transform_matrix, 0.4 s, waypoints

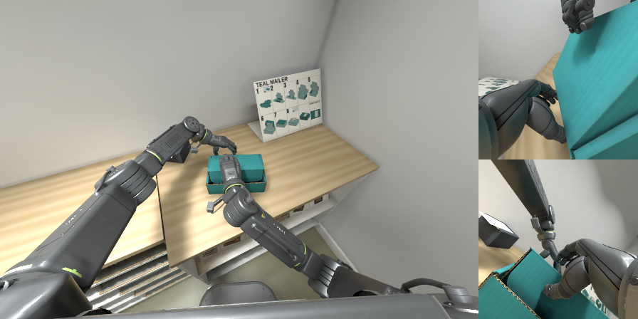R 497 30 989, 67 12 -73, 72 13 68, 47, tips 12 10 104, 18 70 105, 4 70 105, -11 70 102, -23 72 92. L 625 29 923, 1 -21 -98, -5 98 -21, 59, tips 12 -3 105, 18 -75 105, 3 -75 105, -11 -75 102, -23 -76 91. Base. Head -3 48. Camera 132 -4 1444, 67 -3 -74, -5 -100 0
right matrix: -0.177 0.723 0.668 0.497 0.984 0.131 0.120 0.030 -0.001 0.679 -0.734 0.989; gripper: 0.047; thumb: 0.012 0.010 0.104; index: 0.018 0.070 0.105; middle: 0.004 0.070 0.105; ring: -0.011 0.070 0.102; little: -0.023 0.072 0.092
left matrix: -0.998 -0.055 0.006 0.625 -0.055 0.977 -0.207 0.029 0.005 -0.207 -0.978 0.923; gripper: 0.059; thumb: 0.012 -0.003 0.105; index: 0.018 -0.075 0.105; middle: 0.003 -0.075 0.105; ring: -0.011 -0.075 0.102; little: -0.023 -0.076 0.091
base: 0.000 0.000 0.000
head: -0.052 0.837

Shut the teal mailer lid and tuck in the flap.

right matrix: -0.177 0.781 0.599 0.483 0.984 0.142 0.106 0.029 -0.002 0.609 -0.793 0.973; gripper: 0.045; thumb: 0.012 0.010 0.105
left matrix: -0.998 -0.058 0.008 0.625 -0.059 0.977 -0.206 0.029 0.004 -0.206 -0.979 0.922; gripper: 0.060; thumb: 0.016 -0.004 0.105; index: 0.017 -0.075 0.105; middle: 0.003 -0.074 0.105
base: 0.000 0.000 -0.001
head: -0.055 0.837
